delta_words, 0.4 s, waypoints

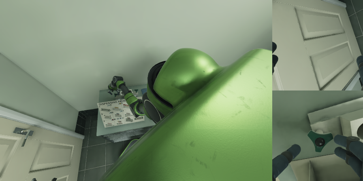R -236 850 552, 0 100 0, 100 0 6, 55, tips 0 -37 145, 12 35 146, -12 35 147. L -570 810 -163, -65 71 28, 65 71 -27, 126, tips 0 75 145, 12 -74 147, -12 -74 147. Base. Head -52 55. Camera 994, 0 82 57, 100 0 0

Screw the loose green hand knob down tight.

R up 1 near 3 ccw 28 open 1t500500500i500500500m500500500 B500500500 E500500
